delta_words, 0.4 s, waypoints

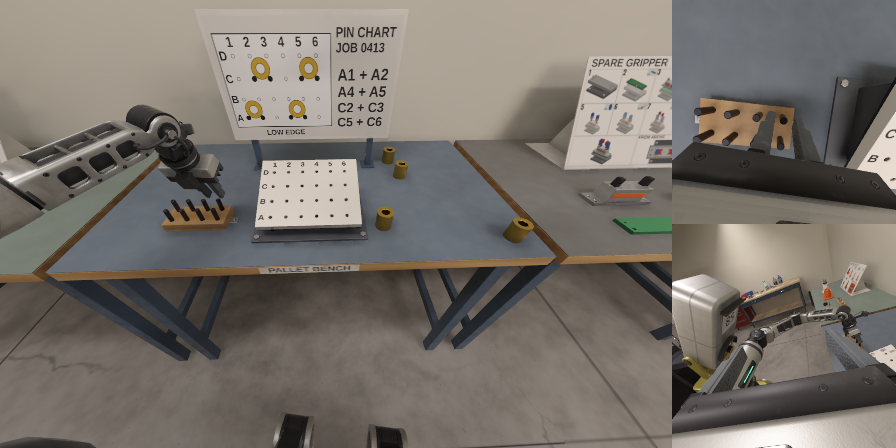R 141 -85 244, -97 16 -21, -18 15 97, 110. L -322 351 481, 2 94 34, 100 0 -6, 25. Base. Head 6 44. Camera 435, 0 70 72, 100 0 0

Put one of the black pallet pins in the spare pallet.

R right 0 L right 1 down 36 away 1 tipaway 0 B500500500 E501499
